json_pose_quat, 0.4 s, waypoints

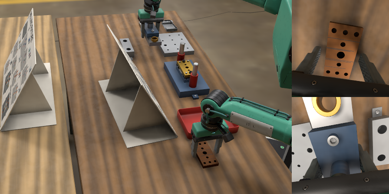R 701 -140 98, 0 0 -100, 92 39 0, 56. L 406 497 20, 0 0 -100, 91 41 0, 74. Camera 508 1461 958, 9 -79 -61, -99 -16 5
{"right": {"position": [0.701, -0.140, 0.098], "rotation": [0.001, 0.551, 0.835, 0.002], "gripper": 0.056}, "left": {"position": [0.406, 0.497, 0.020], "rotation": [0.001, -0.541, -0.841, -0.001], "gripper": 0.074}}

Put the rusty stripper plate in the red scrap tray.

{"right": {"position": [0.700, -0.140, 0.107], "rotation": [0.001, 0.548, 0.836, 0.003], "gripper": 0.046}, "left": {"position": [0.405, 0.497, 0.013], "rotation": [-0.002, -0.543, -0.840, -0.005]}}
